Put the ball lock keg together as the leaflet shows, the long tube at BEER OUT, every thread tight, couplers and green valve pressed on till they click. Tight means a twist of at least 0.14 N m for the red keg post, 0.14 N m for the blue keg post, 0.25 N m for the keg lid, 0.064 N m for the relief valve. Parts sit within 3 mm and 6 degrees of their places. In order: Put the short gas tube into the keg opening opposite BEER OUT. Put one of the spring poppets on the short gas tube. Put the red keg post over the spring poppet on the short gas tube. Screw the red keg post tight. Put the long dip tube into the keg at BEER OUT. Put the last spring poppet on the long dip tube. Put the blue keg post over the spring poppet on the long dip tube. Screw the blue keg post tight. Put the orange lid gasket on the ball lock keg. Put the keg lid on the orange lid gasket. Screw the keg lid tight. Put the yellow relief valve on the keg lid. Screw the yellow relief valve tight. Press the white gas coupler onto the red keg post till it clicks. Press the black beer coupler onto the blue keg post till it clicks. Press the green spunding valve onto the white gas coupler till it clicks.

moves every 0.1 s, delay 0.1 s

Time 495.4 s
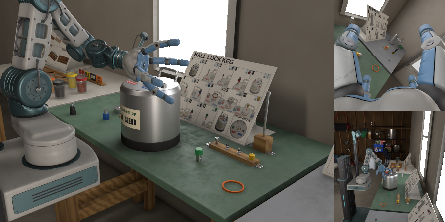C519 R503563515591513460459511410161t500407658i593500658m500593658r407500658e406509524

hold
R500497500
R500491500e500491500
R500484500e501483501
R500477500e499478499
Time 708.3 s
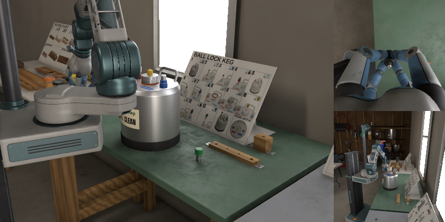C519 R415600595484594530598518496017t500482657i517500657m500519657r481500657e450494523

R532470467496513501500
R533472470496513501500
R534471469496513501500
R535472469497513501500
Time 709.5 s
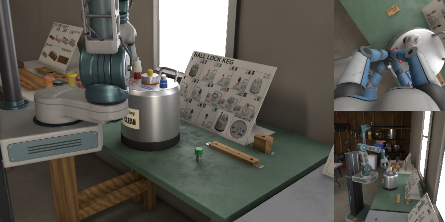C519 R462566557499595531580520443017t500482657i517500657m500519657r481500657e459486467

R548486479489510498500
R549489484483509501500
R548492487480508503500
R540496492483506504500
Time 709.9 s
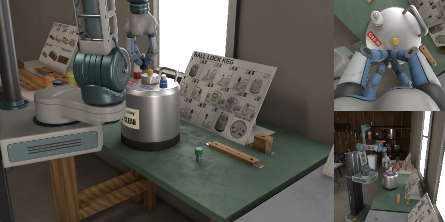C519 R482560547504598518571510430017t500482657i517500657m500519657r481500657e456485468

R530499495489504503500
R519500497494502501500
R511500499
hold
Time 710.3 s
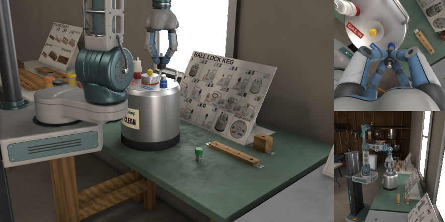C519 R495559544500600501566501425017t500482657i517500657m500519657r481500657e461485480

hold
hold
R500506501
R500511501
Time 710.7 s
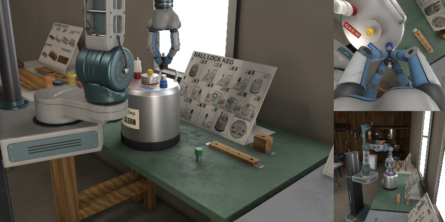C519 R496559544500600500566500425017t500482657i517500657m500519657r481500657e462485481

R500514501
R500514500
R500513500
R500510500
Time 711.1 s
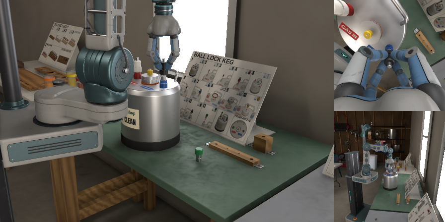C519 R496564544500600500566500425017t500482657i517500657m500519657r481500657e462485482

R500509500
R500507500
R500506500
R500505500t500518490i471499482m500472482
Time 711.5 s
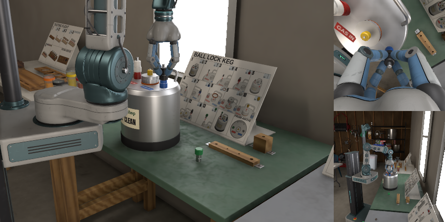C519 R496568544500600500566500425017t500482657i517500657m500519657r481500657e463485483

R500503500
R500501500
R500499500
R500497500
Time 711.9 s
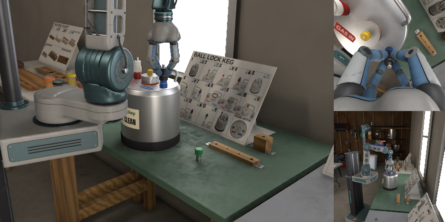C519 R496568544500600500566500425017t500482657i517500657m500519657r481500657e463485483

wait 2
R500498500t500513493i477499487m500478487r522500487
Rt500505498i492500496m500492496r508500496
Rt500499500i501500500m500501500r499500500
R500496500t500497500i503500500m500503500r497500500
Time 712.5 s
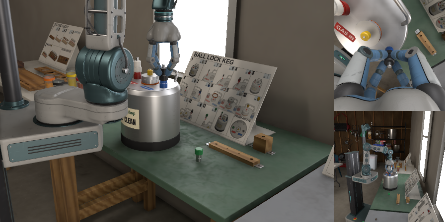C519 R496568544500600500566500425019t500481657i518500658m500519657r480500657e463485483

R500488500t500495500i505500500m500505500r495500500
R502478499501500500500t500499500i503500500m500501500r499500500
R509471491504502498500t500493500i509500500m500507500r493500500
R518469481508504495500t500492500i508500500m500507500r493500500
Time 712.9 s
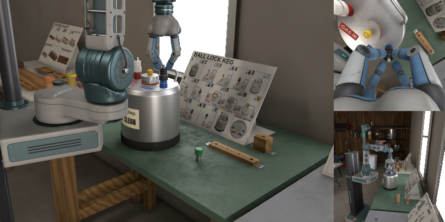C519 R497562544501600501566501425026t500478657i522500658m500523657r477500657e462485481

R527482470513506490500
R532501465516507486500
R532520467512509487500
R528534471507510491500
